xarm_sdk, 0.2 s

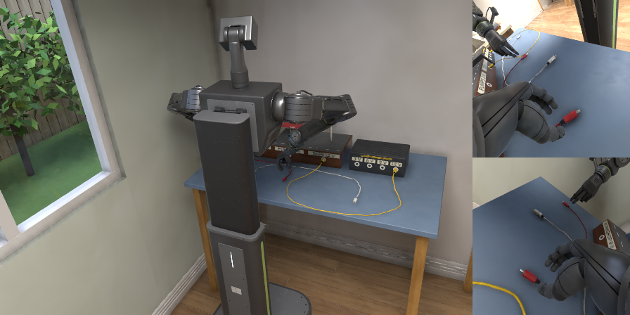R 406 0 855, -12 -12 -99, 13 98 -14, 27, tips 13 19 105, 20 59 105, 5 59 105, -8 34 55, -18 33 50. L 417 370 853, -9 14 -99, 14 98 13, 28, tips 12 -18 105, 20 -60 105, 5 -59 105, -8 -34 55, -18 -33 50. Base. Camera -1128 -676 1806, 76 47 -46, 48 -87 -11
right.set_servo_cartesian([406.3, -0.4, 855.1, -172.2, -6.1, 171.5])
right.set_gripper_position(290)
right.move_thumb(12.5, 19.1, 104.6)
right.move_index(20.4, 59.1, 105.1)
right.move_middle(5.4, 59.4, 105.1)
right.move_ring(-8.5, 34.2, 54.9)
right.move_little(-17.8, 33.1, 49.9)
left.set_servo_cartesian([417.3, 369.9, 853.4, 172.6, -6.3, 172.5])
left.set_gripper_position(299)
left.move_thumb(12.4, -18.5, 104.6)
left.move_index(20.3, -59.6, 105.1)
left.move_middle(5.2, -59.3, 105.3)
left.move_ring(-8.0, -34.1, 54.9)
left.move_little(-18.0, -33.1, 50.0)
base.move(0.0, 0.0, 0.0)

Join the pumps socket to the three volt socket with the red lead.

right.set_servo_cartesian([407.0, -1.2, 845.1, -181.1, -5.2, 174.3])
right.move_thumb(12.4, 19.2, 104.5)
right.move_middle(6.1, 59.5, 105.1)
right.move_ring(-8.5, 34.2, 55.0)
right.move_little(-17.5, 33.1, 49.9)
left.set_servo_cartesian([417.4, 369.5, 843.1, 181.5, -5.4, 168.1])
left.set_gripper_position(294)
left.move_thumb(12.3, -18.3, 103.8)
left.move_index(20.5, -58.7, 105.0)
left.move_ring(-8.0, -34.2, 54.5)
left.move_little(-17.9, -33.1, 49.2)
base.move(0.0, 0.1, 0.0)
